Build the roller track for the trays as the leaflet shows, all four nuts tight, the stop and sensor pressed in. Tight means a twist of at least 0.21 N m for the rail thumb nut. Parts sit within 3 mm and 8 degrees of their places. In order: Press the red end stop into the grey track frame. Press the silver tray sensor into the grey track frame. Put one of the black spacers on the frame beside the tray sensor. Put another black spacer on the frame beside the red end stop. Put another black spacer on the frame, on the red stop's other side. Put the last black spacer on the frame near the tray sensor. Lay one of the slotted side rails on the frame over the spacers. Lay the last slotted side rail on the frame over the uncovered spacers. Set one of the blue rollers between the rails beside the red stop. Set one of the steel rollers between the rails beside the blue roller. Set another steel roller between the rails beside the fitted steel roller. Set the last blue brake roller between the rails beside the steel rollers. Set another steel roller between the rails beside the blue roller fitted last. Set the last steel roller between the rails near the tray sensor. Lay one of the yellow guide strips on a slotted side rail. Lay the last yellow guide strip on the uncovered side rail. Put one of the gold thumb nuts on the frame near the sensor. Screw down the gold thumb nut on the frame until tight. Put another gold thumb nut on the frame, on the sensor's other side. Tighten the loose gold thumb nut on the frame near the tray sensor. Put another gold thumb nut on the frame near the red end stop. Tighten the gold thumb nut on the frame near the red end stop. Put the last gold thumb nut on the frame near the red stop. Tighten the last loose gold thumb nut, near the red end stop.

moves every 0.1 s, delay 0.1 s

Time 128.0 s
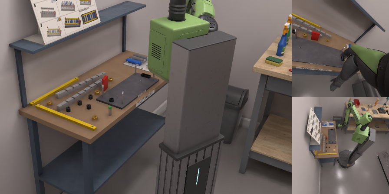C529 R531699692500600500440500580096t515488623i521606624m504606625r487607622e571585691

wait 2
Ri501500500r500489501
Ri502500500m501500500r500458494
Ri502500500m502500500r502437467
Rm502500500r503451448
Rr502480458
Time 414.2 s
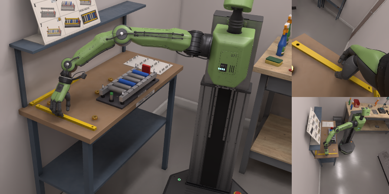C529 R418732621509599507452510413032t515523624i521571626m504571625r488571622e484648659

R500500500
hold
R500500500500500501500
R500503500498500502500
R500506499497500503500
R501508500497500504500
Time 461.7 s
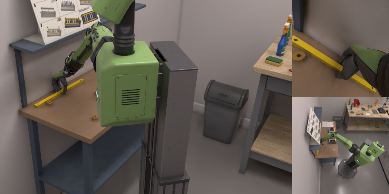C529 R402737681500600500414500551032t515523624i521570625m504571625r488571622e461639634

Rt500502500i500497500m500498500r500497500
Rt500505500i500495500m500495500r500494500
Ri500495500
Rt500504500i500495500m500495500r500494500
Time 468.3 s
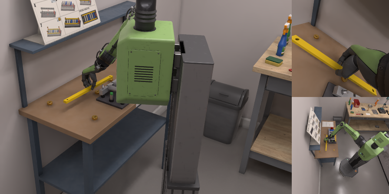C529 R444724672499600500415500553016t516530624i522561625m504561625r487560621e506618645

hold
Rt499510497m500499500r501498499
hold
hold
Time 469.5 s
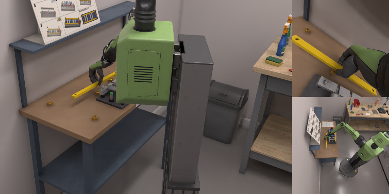C529 R453722688502600499414503551016t515530624i522561625m504561625r488560621e508619644

R531484539500499498500
R533481535500499497500
R532480528498499497500
R528481521497498497500
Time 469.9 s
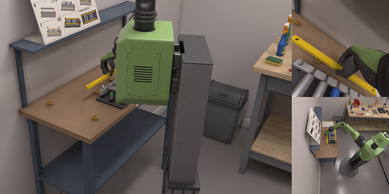C529 R468715704506600498413506549016t515530624i522561625m504561625r488560621e510620644

R522487513
R516492508499499500500
R510498503500500501500
R505503501501500502500
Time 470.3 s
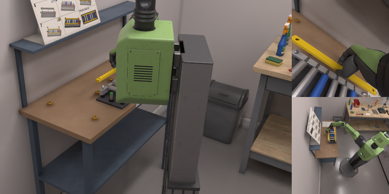C529 R477710709507600495412508547016t515530624i522561625m504561625r488560621e512621644

R501503500
R500501500
hold
hold
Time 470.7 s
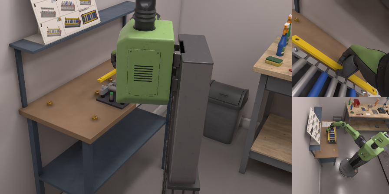C529 R477712709505600496412506548016t515530624i522561625m504561625r488560621e513622643

hold
R501500499
hold
R502501499499499500500i499494499r500499500
R503501499
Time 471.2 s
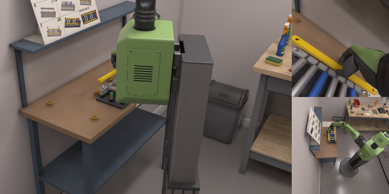C529 R478712708505600496412507547016t515530624i521561626m504561625r488560621e513622643

R504501499
R504501498500499501500
R503501498
hold
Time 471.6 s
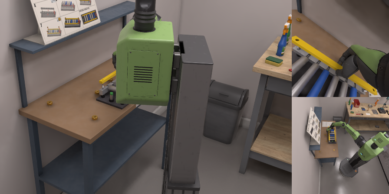C529 R479713708505600495411506546016t515530624i521561626m504561625r488561622e514624643

R500499499
hold
Rt500509498m500498499r500497499
hold
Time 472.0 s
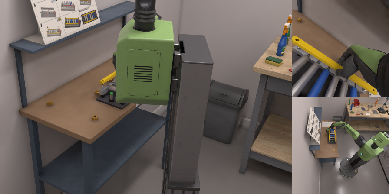C529 R479713708505600495411506546016t515530624i521561626m504561625r488560622e514623643

R500500500
R500503500e499504500
R500506500e499507500
R500506500e499507500
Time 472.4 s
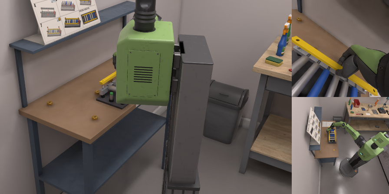C529 R479714708505600495411506546016t515530624i521561626m504561625r487560621e514625643

hold
hold
hold
hold
hold
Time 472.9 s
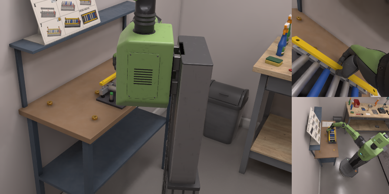C529 R479715708505600495411506546016t515530624i521561626m504561625r487560621e514626643

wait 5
R500500499500500501500
R500501499500501503500
R500502500500501503500
R500503499501500502500
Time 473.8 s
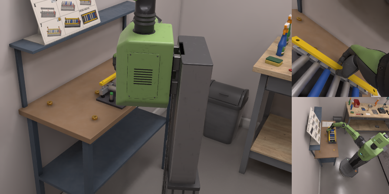C529 R479716708502600495412504547016t515530624i521561626m504561625r487560621e515627643

R500504499501500502500
R500505499501500503500
R501504500501500502500
hold
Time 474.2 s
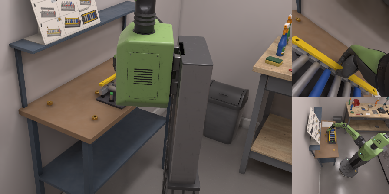C529 R479717708499600497412500547016t515530624i521561626m504561625r487560621e517629642

hold
R499499499
hold
R500504500e499504500
R500510500e500511500
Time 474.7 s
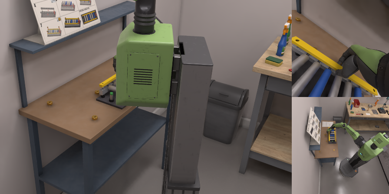C529 R479718708499600497412500547016t515530624i521561626m504561625r487560621e517630642

R500513500e500514500
R499509500e500510500
hold
hold
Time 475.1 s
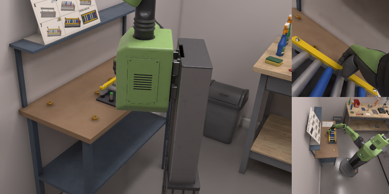C529 R479723708498600497412500547016t515530624i521560626m504561625r488560621e517634642

hold
hold
Rt500507498i500495498m500499500r500499500
R500500499t500503499i500498499
Rt500499500i500501500m500501500r500501500
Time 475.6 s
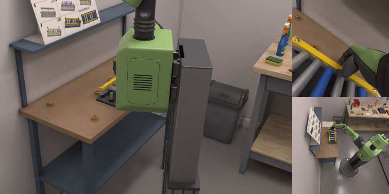C529 R479722708499600497412500547016t515529624i521560626m504561625r487560622e517634642

Rt500498500i500502500m500502500r500502500
Rt500497500i500503500m500504500r500504500
Rt500496500i500504500m500505500r500505500
R500500500t500497500i500507500m500505500r500507500
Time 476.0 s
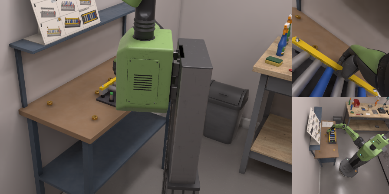C529 R479722707499600497411500547022t515526624i521563626m504564625r487563622e517634642

Rt500499500i500505500
Rt500501500
hold
hold
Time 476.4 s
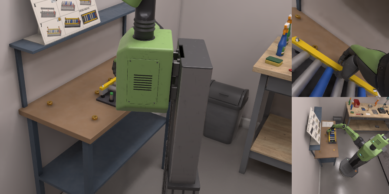C529 R479722707499600497412500547027t515525625i521568626m504568625r487569622e517634642

Ri500499500
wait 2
R500498500
R500492500e500492500
R500485500e500485500
R500483499e500482500
R500488499e501487500
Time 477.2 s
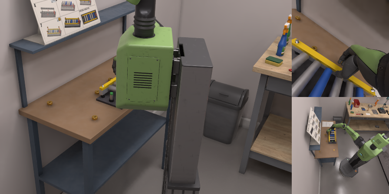C529 R479718708499600497412500547027t515525625i521568626m504568625r487569622e517629642

hold
hold
R500500500
hold
